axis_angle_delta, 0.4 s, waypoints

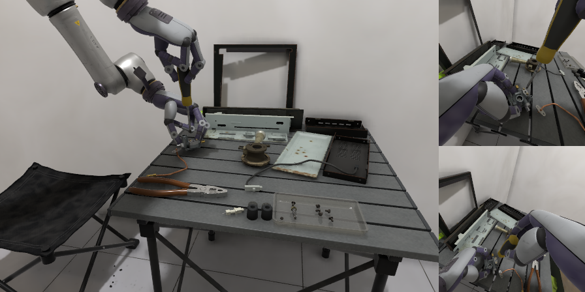R 567 26 199, 29 15 -95, 53 -85 3, 16, tips 13 35 136, 24 69 138, 5 65 137, -11 28 71. L 602 62 23, -30 -55 -78, -88 48 0, 31, tips 17 -29 136, 24 -73 137, 5 -78 137, -11 -28 70. Camera 145 -487 320, 66 63 -40, 69 -72 -1

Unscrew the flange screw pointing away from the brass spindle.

right position: -0.1 0.1 0.0; rotation: 0.10 0.07 -0.99 42.0; gripper: 0.0; thumb: 0.3 1.6 -0.5; index: -0.1 -1.6 -0.6; middle: 0.0 -0.3 -0.1; ring: 0.0 0.0 0.0
left position: -0.2 -0.1 -0.5; rotation: -0.66 0.52 -0.54 0.4; gripper: 1.5; thumb: -0.4 -1.8 -0.5; index: 0.1 0.3 -0.1; middle: -0.1 1.5 -0.6; ring: 0.0 0.0 0.0
